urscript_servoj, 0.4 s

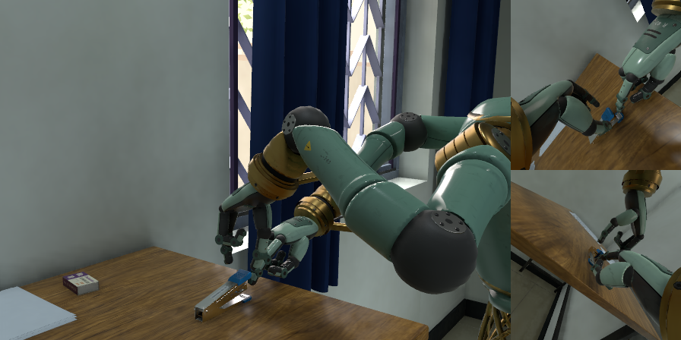R joints 94 -20 64 73 32 8 -106, 321 274 0, 7 43 -90, 15 89 44, 0, tips 28 65 79, 24 93 102, 4 33 54. L joints 138 109 65 133 -106 -83 22, 320 345 58, 0 8 -100, -100 1 0, 20, tips 13 -17 104, 13 -62 106, 6 -36 63. Torso joints 546. Camera -118 864 291, 62 -77 -16, -78 -62 0
servoj([1.6458, -0.3519, 1.1256, 1.2657, 0.5661, 0.1433, -1.8483]) # right
rq_move(255) # right
set_thumb([0.028, 0.065, 0.079]) # right
set_index([0.024, 0.093, 0.102]) # right
set_middle([0.004, 0.033, 0.054]) # right
servoj([2.4130, 1.9087, 1.1325, 2.3158, -1.8515, -1.4520, 0.3908]) # left
rq_move(192) # left
set_thumb([0.013, -0.017, 0.104]) # left
set_index([0.013, -0.062, 0.106]) # left
set_middle([0.006, -0.036, 0.063]) # left
set_torso([0.546])

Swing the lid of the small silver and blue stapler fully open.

servoj([1.5352, -0.3969, 1.1679, 1.1374, 0.9287, 0.1442, -2.3192]) # right
set_thumb([0.028, 0.066, 0.079]) # right
servoj([2.3502, 1.9418, 1.0997, 2.3302, -1.9096, -1.3773, 0.3882]) # left
rq_move(193) # left
set_middle([0.006, -0.037, 0.063]) # left
set_torso([0.547])
